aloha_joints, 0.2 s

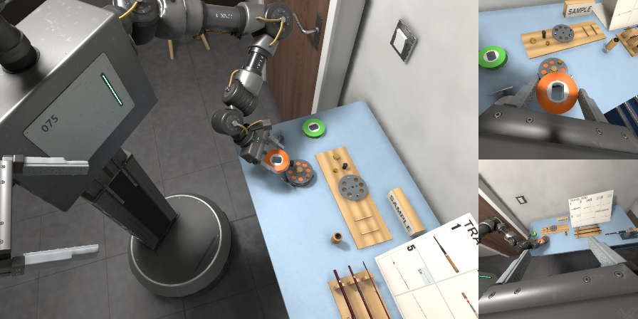R joints 131 55 -59 144 -69 21 -22, 366 -159 630, 54 61 -58, 75 -66 -1, 110. L joints 56 51 -111 131 1 -88 -69, 427 278 107, 66 16 -73, 21 -98 -3, 78. Torso joints 913. Base. Camera 643 -173 999, -31 39 -87, 87 49 -9
[0.985, 0.883, -1.940, 2.288, 0.011, -1.534, -1.212, 0.71, 2.290, 0.952, -1.031, 2.508, -1.199, 0.368, -0.389, 1.00, 0.913, 0.000, 0.000, 0.000]

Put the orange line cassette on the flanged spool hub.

[0.958, 0.937, -1.978, 2.317, 0.042, -1.610, -1.088, 0.62, 2.290, 0.951, -1.031, 2.511, -1.198, 0.366, -0.386, 1.00, 0.914, 0.000, 0.000, 0.000]
